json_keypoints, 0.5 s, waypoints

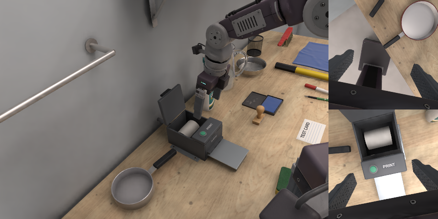R 397 -573 207, 13 -12 -98, -71 -71 0, 107. L 407 -19 420, 0 0 -100, 0 -100 0, 110. Camera 547 62 740, -1 -77 -64, -99 10 -11
{"right": {"points": [382.0, -557.9, 325.5, 442.2, -527.7, 207.7, 352.5, -617.4, 207.2]}, "left": {"points": [407.0, -19.4, 540.3, 406.9, -84.1, 420.1, 406.7, 45.9, 420.5]}}

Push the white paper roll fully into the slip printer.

{"right": {"points": [358.6, -540.4, 338.2, 414.4, -505.4, 219.6, 324.7, -595.2, 218.7]}, "left": {"points": [407.1, -19.6, 540.3, 407.1, -84.2, 420.1, 406.9, 45.8, 420.5]}}
